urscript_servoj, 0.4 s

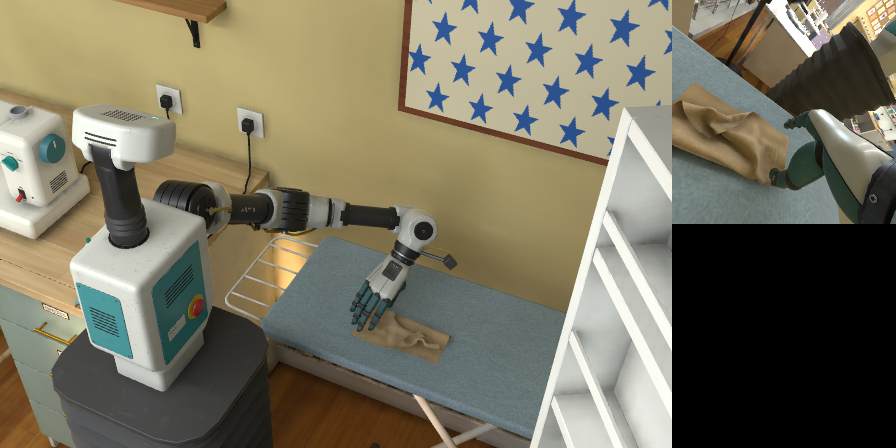R joints 168 125 53 -81 -112 124, -303 -471 66, 16 3 -99, 16 98 6, 86, tips 13 15 124, 21 103 125, 4 128 120, -14 125 114, -32 114 95. Torso joints 447. Camera -783 784 1490, 33 -68 -65, -90 -44 1
servoj([2.9303, 2.1812, 0.9209, -1.4121, -1.9465, 2.1645])
rq_move(27)
set_thumb([0.013, 0.015, 0.124])
set_index([0.021, 0.103, 0.125])
set_middle([0.004, 0.128, 0.120])
set_ring([-0.014, 0.125, 0.114])
set_little([-0.032, 0.114, 0.095])
set_torso([0.447])

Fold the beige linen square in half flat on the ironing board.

servoj([2.9273, 2.1831, 0.9148, -1.4442, -1.9180, 2.0949])
set_index([0.021, 0.104, 0.125])
set_middle([0.004, 0.128, 0.119])
set_little([-0.033, 0.114, 0.096])
